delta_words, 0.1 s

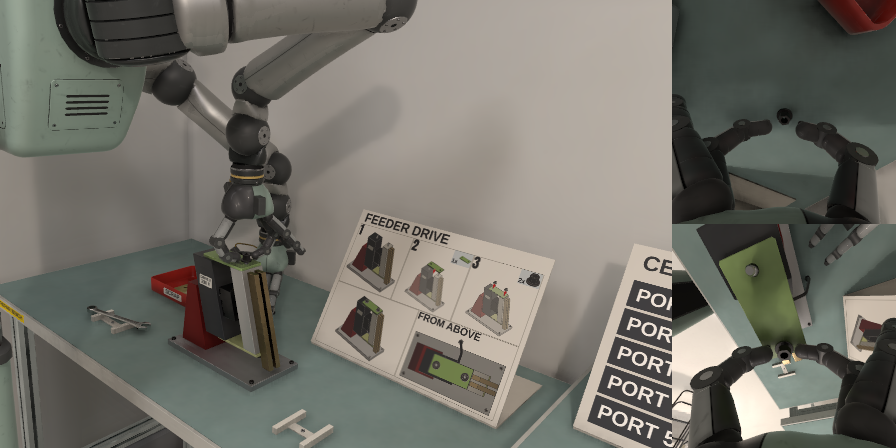R -143 387 1060, 0 100 0, 82 0 57, 23, tips 0 -21 129, 23 102 129, 0 19 131, -23 103 129. L -118 575 1294, 0 100 -2, 16 2 99, 24, tips 0 22 129, 23 -102 129, 0 -20 131, -23 -102 129. Base. Camera 598, 2 28 96, 100 -6 0

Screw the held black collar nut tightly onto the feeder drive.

R up 1 tipaway 0 open 1t500499500i500500500m500500500r500500500 L right 0 close 1t500500500i500500500m500500500r500500500 B500500500
